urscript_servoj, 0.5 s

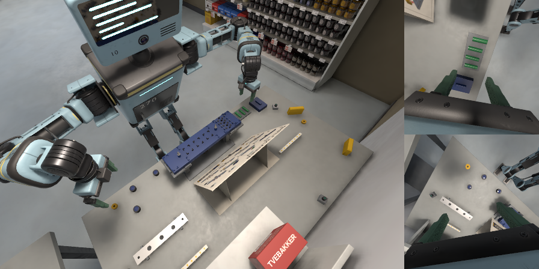R joints 138 68 -86 111 -73 109 -5, 426 -360 314, -1 0 -100, -78 62 1, 110. L joints 119 91 -94 131 -92 89 -50, 346 414 138, 1 1 -100, -100 -1 -1, 66. Torso joints 404. Base. Camera 798 -219 887, -47 31 -83, 64 77 -7
servoj([2.4084, 1.1808, -1.4983, 1.9334, -1.2741, 1.9036, -0.0921]) # right
rq_move(0) # right
servoj([2.0729, 1.5839, -1.6385, 2.2786, -1.6046, 1.5458, -0.8671]) # left
rq_move(102) # left
set_torso([0.404])
set_base([0.000, 0.000, 0.0000])

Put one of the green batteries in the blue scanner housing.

servoj([1.9168, 1.6125, -1.7365, 2.2683, -1.7676, 1.3463, -0.8840]) # left
set_base([0.000, 0.000, 0.0002])
